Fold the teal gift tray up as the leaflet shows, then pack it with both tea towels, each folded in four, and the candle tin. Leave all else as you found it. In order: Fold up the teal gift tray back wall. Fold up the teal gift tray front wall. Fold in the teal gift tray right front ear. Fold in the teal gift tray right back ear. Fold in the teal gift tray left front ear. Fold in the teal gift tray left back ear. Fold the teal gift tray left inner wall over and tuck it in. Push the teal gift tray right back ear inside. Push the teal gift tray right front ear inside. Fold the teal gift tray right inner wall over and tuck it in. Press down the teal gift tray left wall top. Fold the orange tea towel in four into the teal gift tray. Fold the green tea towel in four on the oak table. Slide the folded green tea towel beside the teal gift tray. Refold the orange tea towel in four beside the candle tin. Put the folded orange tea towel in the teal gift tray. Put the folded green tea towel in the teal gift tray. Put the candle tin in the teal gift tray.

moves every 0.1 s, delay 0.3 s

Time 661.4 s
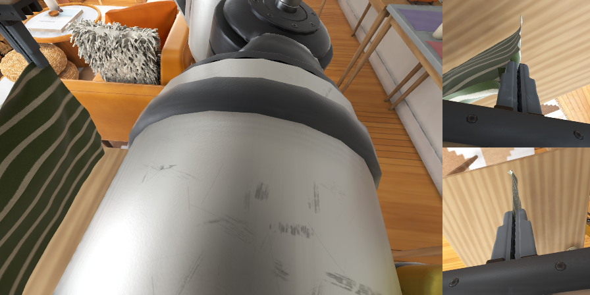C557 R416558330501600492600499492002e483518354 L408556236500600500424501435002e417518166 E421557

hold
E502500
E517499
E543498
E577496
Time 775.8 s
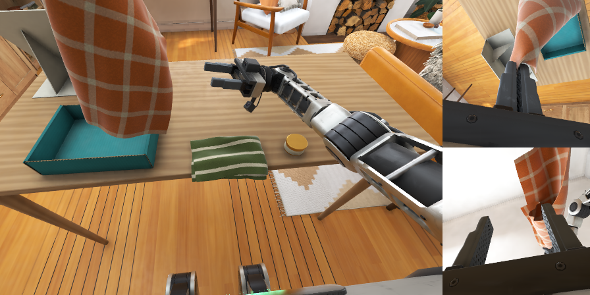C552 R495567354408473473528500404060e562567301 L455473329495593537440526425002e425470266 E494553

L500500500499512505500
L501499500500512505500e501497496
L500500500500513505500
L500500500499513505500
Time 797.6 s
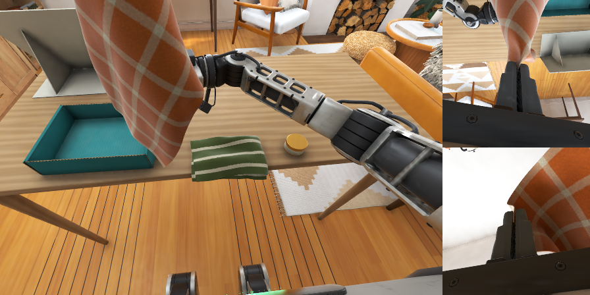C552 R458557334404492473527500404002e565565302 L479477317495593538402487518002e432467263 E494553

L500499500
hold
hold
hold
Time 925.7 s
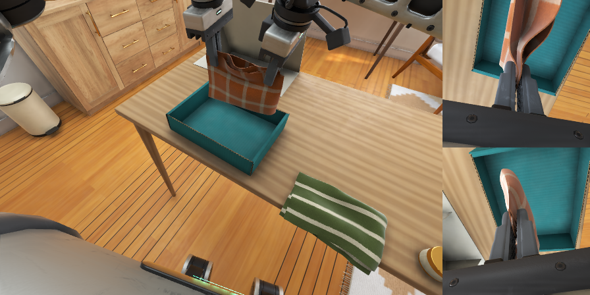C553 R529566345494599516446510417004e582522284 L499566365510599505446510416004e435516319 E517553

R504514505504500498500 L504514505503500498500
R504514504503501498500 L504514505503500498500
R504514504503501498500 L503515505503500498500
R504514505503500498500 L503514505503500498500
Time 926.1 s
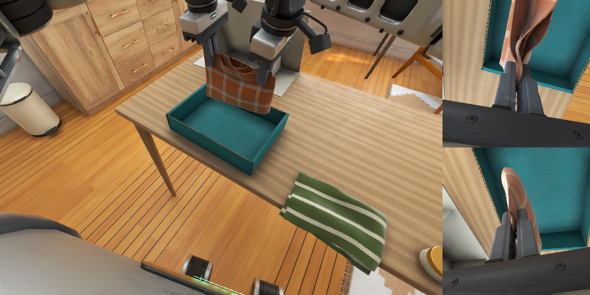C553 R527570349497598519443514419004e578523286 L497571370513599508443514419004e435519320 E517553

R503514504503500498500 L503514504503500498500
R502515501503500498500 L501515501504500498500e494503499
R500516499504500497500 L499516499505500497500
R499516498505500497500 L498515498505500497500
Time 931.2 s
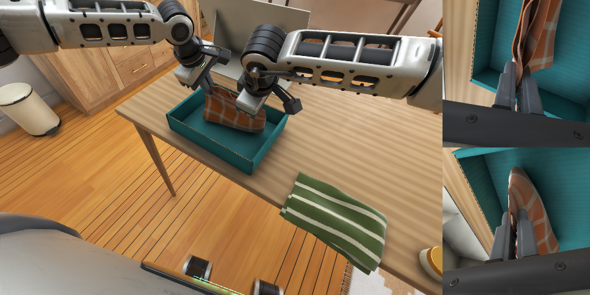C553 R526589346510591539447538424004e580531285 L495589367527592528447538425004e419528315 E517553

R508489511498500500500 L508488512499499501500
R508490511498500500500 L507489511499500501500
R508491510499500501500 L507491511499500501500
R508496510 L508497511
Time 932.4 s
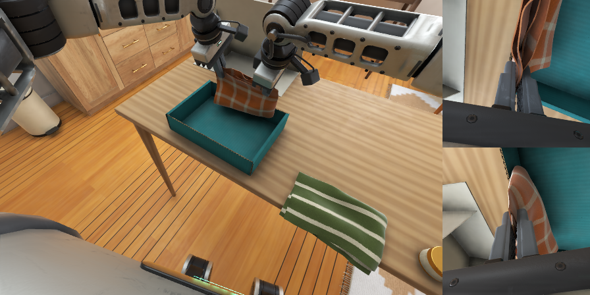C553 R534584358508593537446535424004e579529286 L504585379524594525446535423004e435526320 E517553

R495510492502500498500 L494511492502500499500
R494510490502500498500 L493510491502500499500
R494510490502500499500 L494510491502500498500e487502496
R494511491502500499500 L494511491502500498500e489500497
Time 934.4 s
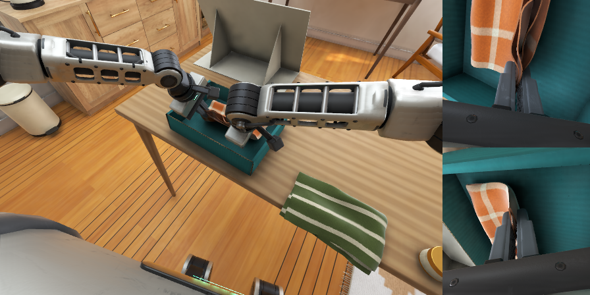C553 R521606339515587546449547428004e577539286 L491606361532588535449547428004e412534311 E517553

R493507491 L494507491
R496503495 L496504495
hold
hold
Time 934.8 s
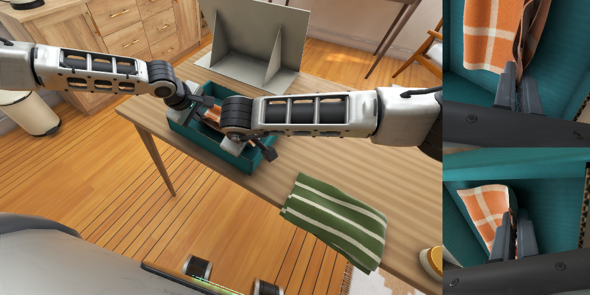C553 R518610335515587546449547428004e575541286 L488610356531588535449547428004e409536309 E517553

L500500500
hold
R500501500500500500515 L500500500500500500514
R500501500499500500510 L500500500500500501509
R500500500499500501504 L500500500499500501514
R500499500498500501500 L500499500498500501500
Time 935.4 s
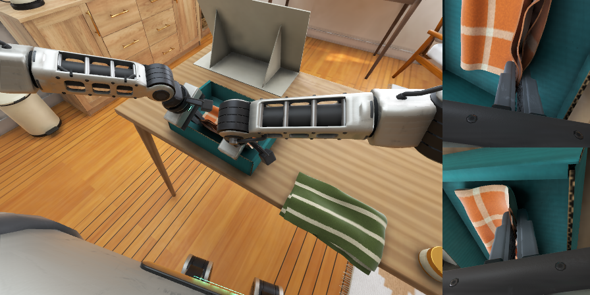C553 R517610334515587546449547428004e574541286 L487611356531588535449547428004e408536309 E517553

R500498499498500501500 L500498500498500501500
R498493498498500502500 L499494497498500501500
R496488495498500502500 L497489495498500502500
R495483493497500502500 L495483493497500503500
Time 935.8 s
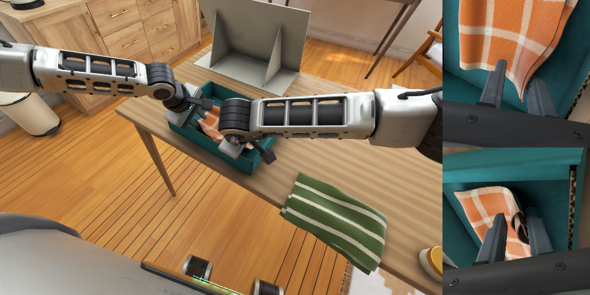C553 R517610334514588544449545427023e575541286 L487610356530589534448545427024e409536309 E517553

R495479493495500503507 L494479493495500503506
R496475494493500505500 L495474494493500504500e500484501
R497471495493500505510 L497470494492500505516
R497465496493500505500 L498464495492500506500
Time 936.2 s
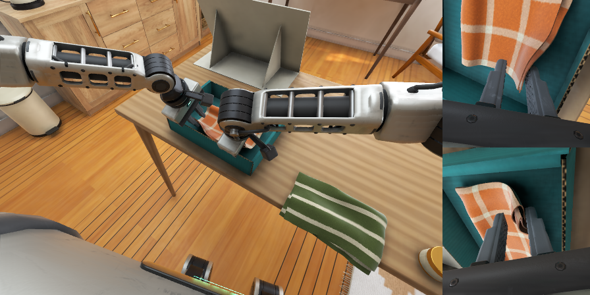C553 R516605332512590541448541425023e576539286 L486606354528591530447541425024e408533309 E517553

R498462495493500505504 L499462494493500505520
R509473491495498503500 L507473488496498503500
R521488486498497501505 L517487482499496501505
R526495483500496500500 L523494479500496500500
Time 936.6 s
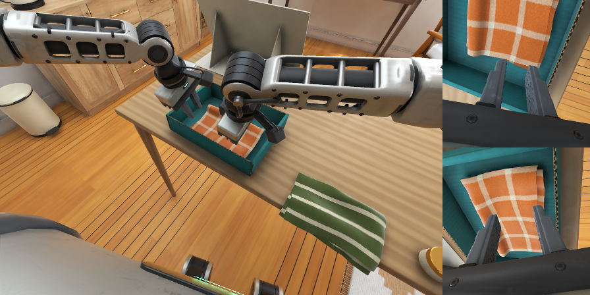C553 R514593330505595532445529422040e578533286 L484593351521596520445529422024e409527309 E517553

R526496483501496499504 L523495479500496500504e513492507
R525496483500496499500 L522496479500496500500
R525495483500496500504 L522496480501496500505
R525495484500496500500 L522495480501496500500
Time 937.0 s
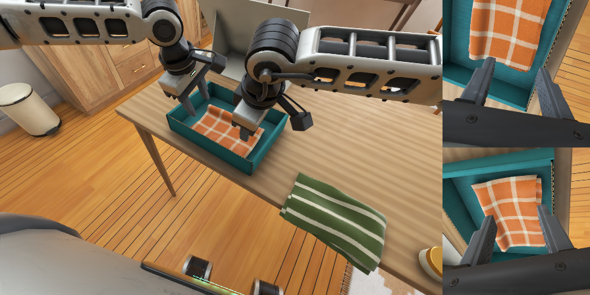C553 R521585324501596528448524418049e588530282 L490585344518597518448525418049e412524311 E517553

R525495484500496500505 L522495480500496500504
R525495484500496499500 L523495480500496499500
R525495484500496499504 L523495479500496499505
R525495483500496500500 L522495479500496500500
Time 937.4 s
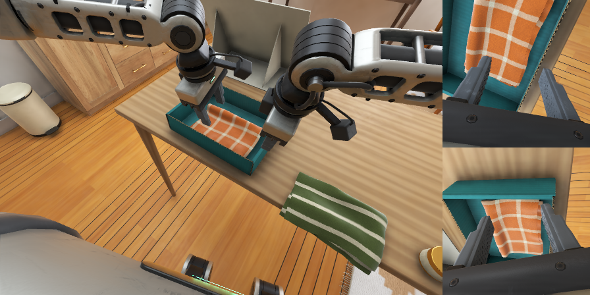C553 R532582317500596529453526416057e600528275 L499582335516597520453526416058e419520315 E517553

R526495483500496500505 L523495479501496500504
R526495483500496500500 L523495480501496500500e526492506
R526495484500496499504 L523495480500496499504e528491504
R526495484500496499500 L522495479500496500500
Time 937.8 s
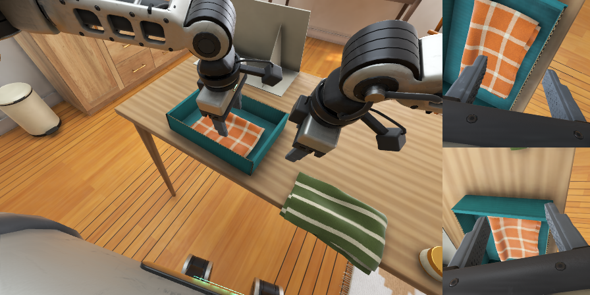C553 R543580310498596530458526413066e611527266 L509580326516596521458526413067e429518318 E517553

R525495484500496500505 L522495479500496500505
R525495483501496500500 L523495480500496499500
R524496484501496499500 L521495481500496499500
R515497490 L513497488
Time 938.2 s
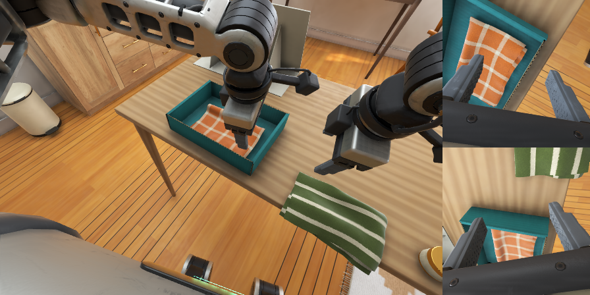C553 R555578302497595530464527411075e621527253 L519578317515596523464527411075e441515320 E517553

R505499497499499500500 L504499496
Re501496499 L499500500500500500500
hold
L500501500
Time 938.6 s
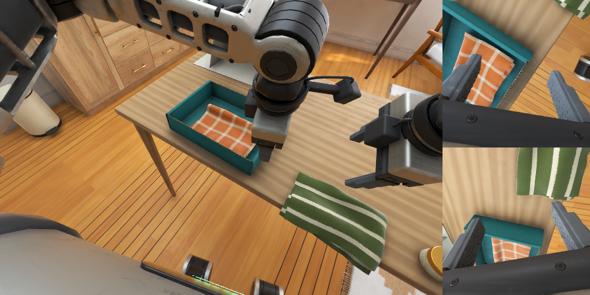C553 R564576296496595531469528409080e626527240 L527576310514596524469528409080e452514321 E517553

B500500499
B496500490
B489500474
L501499499 B482501457
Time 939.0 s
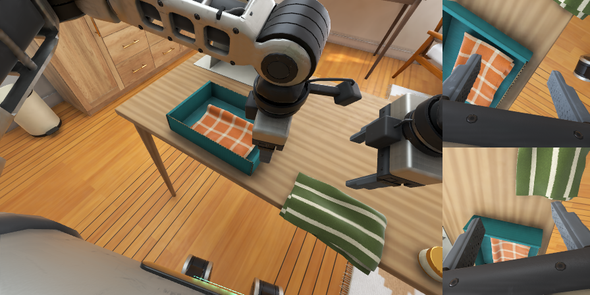C553 R564577296495595530469527409080e627526240 L527577310514596524469528409080e452514320 E517553

B477501445
R500500499 B475501438
L500500499 B475501438
B478502444
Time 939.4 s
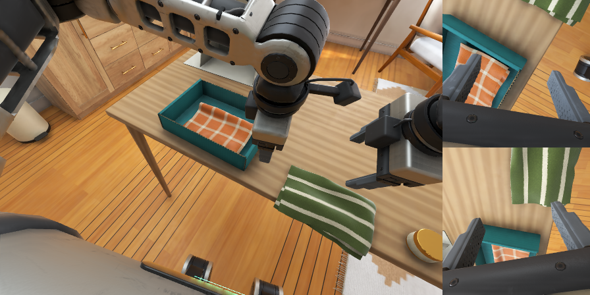C553 R564577296496595530469527409080e627526240 L527577310514596524469527409080e452514320 E517553

B483501456
B489500473
hold
R499500501 L499500501
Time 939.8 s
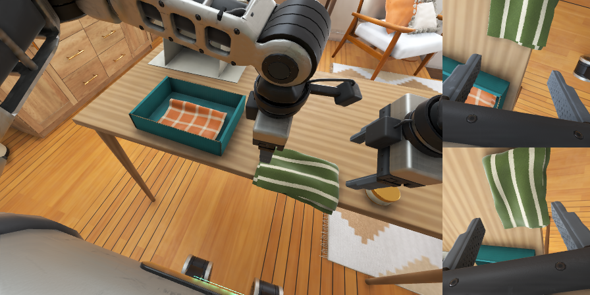C553 R564577296495595530469527409080e627526240 L528577310514596524469528409080e452514321 E517553

hold
R500500501
hold
hold
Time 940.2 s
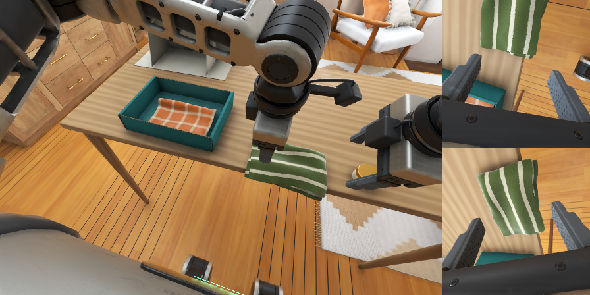C553 R564577296495595530469527409080e627526240 L527577310514596524469528409080e452514320 E517553

R500500500
hold
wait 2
E489501
E465503
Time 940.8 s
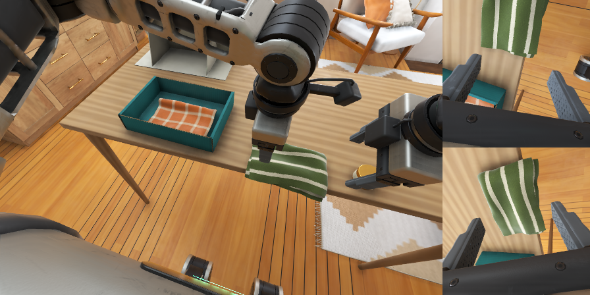C553 R564577296496595530469527409080e627526240 L527577310514596524469528409080e452514320 E517553

E442506
E433506
E447505
hold
hold
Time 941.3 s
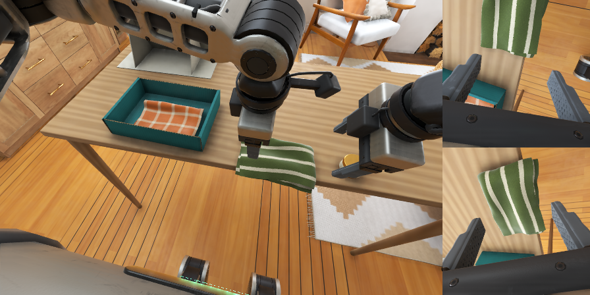C553 R556576303492595529480527406080e624526254 L518576312511596526479528406080e442514314 E511553

hold
hold
hold
hold
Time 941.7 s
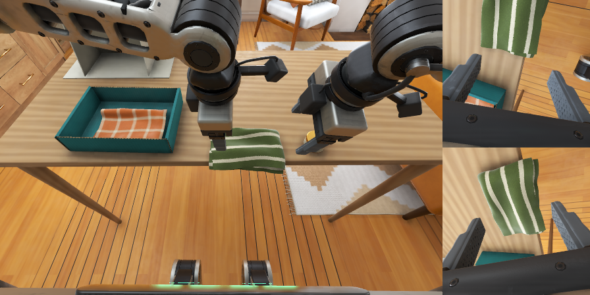C554 R541576312487595528497527404080e618526276 L503576314506596527497528404080e428513302 E500554

R499505500502500500505 L500505500502500500503
R499511501505499500508 L499512500505499500508
R498518501507499500500 L499518500507499500500
R497523501509499500506 L500522500509499500506
R496525502510498500500 L500525499510499500500
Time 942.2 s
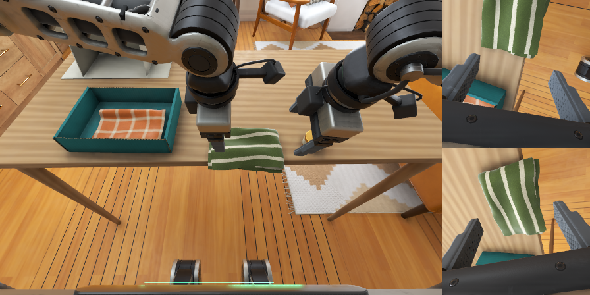C554 R541577312487595530498529404088e618526276 L502578314506595529497530405088e428513302 E500554

R496525503510498500505 L500525499510498500505
R496524502510499500500 L499524500510498500500
R497524501510499500505 L499524500510499500505
R497524502510499500500 L499524500510499500500
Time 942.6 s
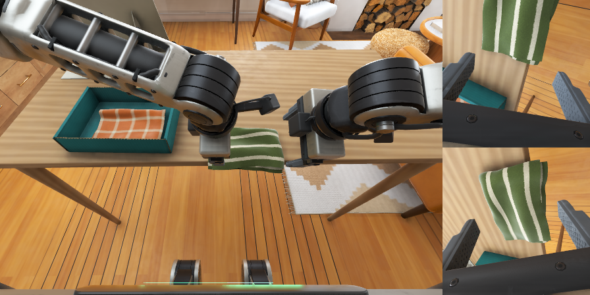C554 R540587313486590542500542409099e618532276 L502587314505590542499542409099e430518303 E500554

R497524503510499500503 L500523501509498500503e516515503
R497523505508498500500 L500522503507499500500e514514502
R498522507506499500500 L499522506506499500500
R499522511 L499522510
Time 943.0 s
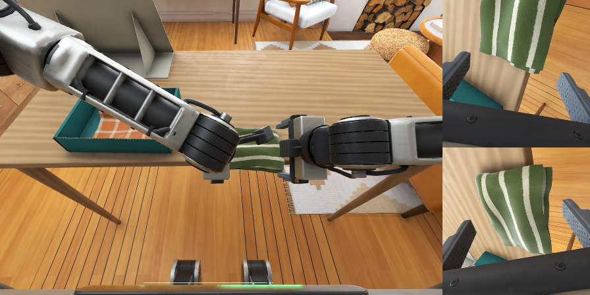C554 R538598314486583554501555417107e617540276 L502598314504583555501555417107e435525305 E500554

R499521513502500500500e495507504 L499521513501500500500
R499521514 L499520514
R500520515 L499520514
R499520515 L500521515
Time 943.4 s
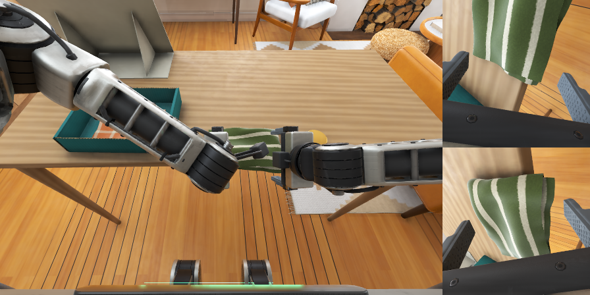C554 R537608317485578560502561421107e615546276 L502608317504579561502561421107e439531306 E500554

R499519516e496514499 L500520515
R499515513e497515497 L499516512
R500511509499499500500e498511497 L500511509501500500500
L500506505
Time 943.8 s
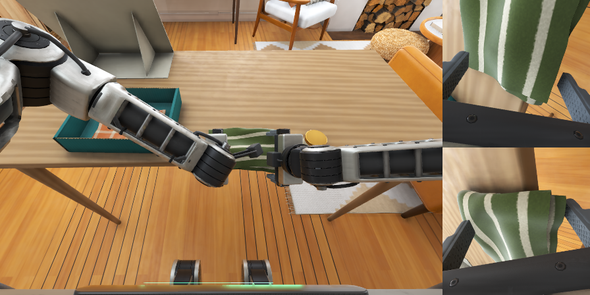C554 R537617324485578561502562421107e613550278 L501617324503579561502561421107e439536305 E500554

R500501501
hold
hold
hold
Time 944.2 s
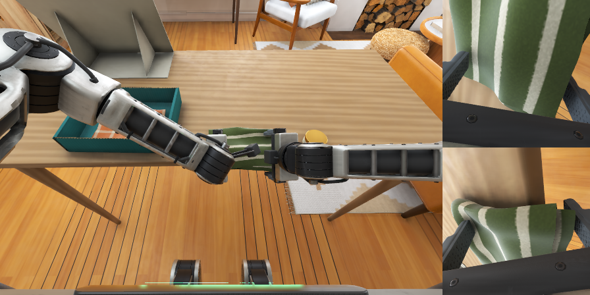C554 R537620327485579560503561421107e611554277 L501621327503579562502562421107e439539305 E500554

R501498499500501500495 L500496499500500500495
R501495498501501500486 L500494497500500500486
R500492496 L500492496e501492501
R500492496500500501490 L500492496500500500491
R500492496 L501493496499500500500
R500493496499500500490 L500493496499500500490
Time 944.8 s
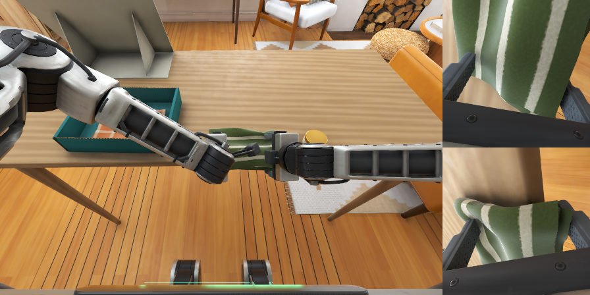C554 R537619327485578561502561421093e612554277 L501619326503578562502562421093e439538305 E500554

R500493496 L500492496499500500500
R500493496499500500491 L500493496499500500490
R500493496 L500493496499500500500
R500493496499500500490 L500493496499500500490
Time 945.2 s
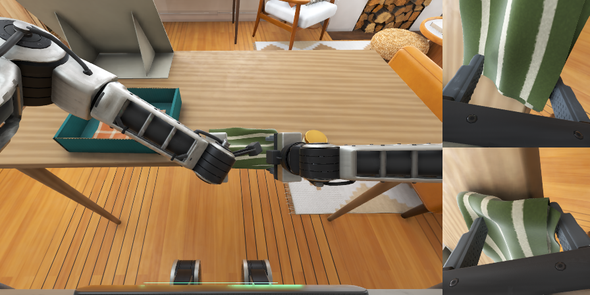C554 R537617325485578560502561421073e613553276 L501616324504579561502561421074e439536305 E500554

R500494496498500500500 L500494496498500500500
R500495496498500500490 L500495496498500500490
R500496496 L500496496
R501497495499500499491 L500497495499500500491
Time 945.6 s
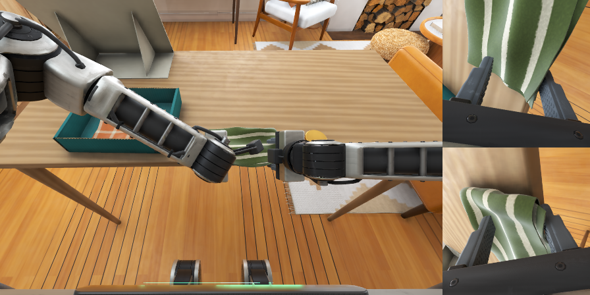C554 R537613323485579559502560420054e614551276 L501613323504580560502560420054e438534305 E500554

R500499495 L500499495
R500501496499500500491 L500501496499500500491
R500503496 L501503496
R500503496500500500491 L501504496500500500491
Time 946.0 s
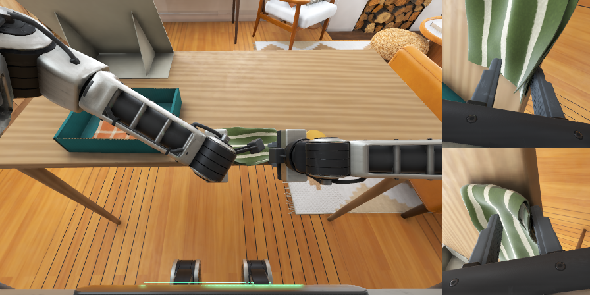C554 R537612321485581557502558419035e614550276 L501611321504581558502558419035e438533305 E500554

R500503496 L500503496
R500502496500500500491 L500502496500500500492
R501502496 L500502496
R501502496499500500495 L500502496500500500495
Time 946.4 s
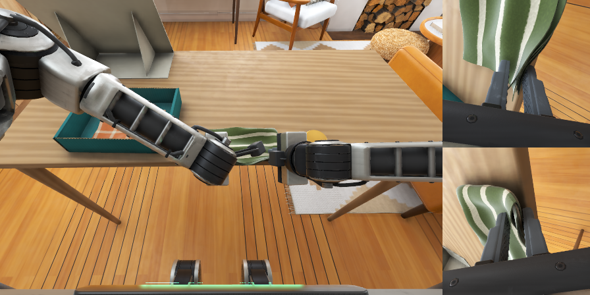C554 R537612319485581557502558418017e614551275 L502612319504582558502558418017e438534305 E500554

R500502495 L500501496
R500503495 L500502496
L500502497
hold
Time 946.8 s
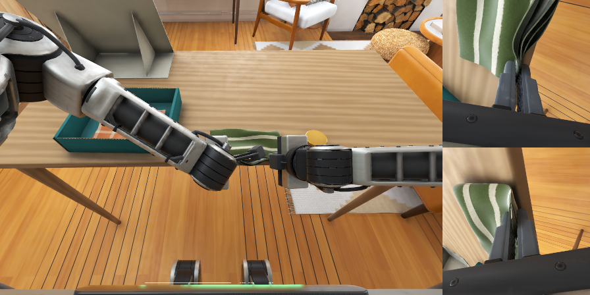C554 R537613318485581557502558418005e615551275 L502613317504581558502558418004e439534305 E500554

L500502499499500500500
R500503498499500500500
hold
hold
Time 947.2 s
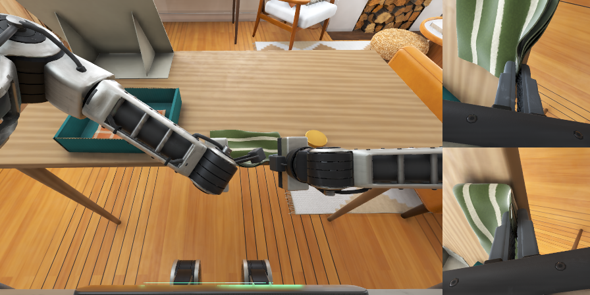C554 R537613317485581557502558419005e615552274 L502613316504581558502558419004e439535305 E500554

hold
R501498501 L500497501
R501493502497500500500 L500492502498500500500
R501487505496500500500 L500486505496500500500
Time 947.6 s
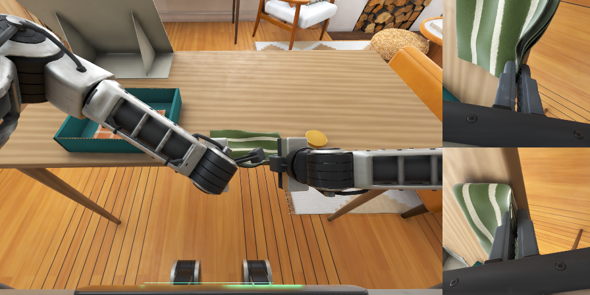C554 R537613317485581557502558419005e615552274 L502613316504581558502558419004e439535305 E500554

R501483507496500500500 L499481508496500500500e493481500
R500480509496500500500 L499480509496500500500
R500480509495500500500 L500481508495500500500
R500481509495500500500 L499481509495500500500
